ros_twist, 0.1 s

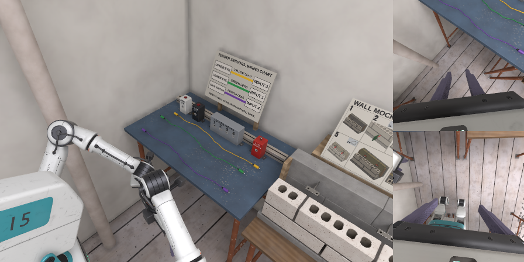R 368 -55 321, 0 0 -100, 0 -100 0, 128. L 475 232 169, 23 35 -91, 84 -54 0, 44. Base. Camera 197 -461 1130, 45 61 -66, 81 -59 0

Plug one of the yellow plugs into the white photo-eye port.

right_twist: {linear: {x: -0.003, y: 0.006, z: -0.001}, angular: {x: 0.00, y: 0.00, z: 0.00}}
right_gripper: {position: 0.128}
left_twist: {linear: {x: -0.002, y: 0.007, z: 0.004}, angular: {x: 0.00, y: 0.00, z: 0.00}}
left_gripper: {position: 0.044}
cmd_vel: {linear: {x: 0.036, y: -0.001}, angular: {z: 0.39}}
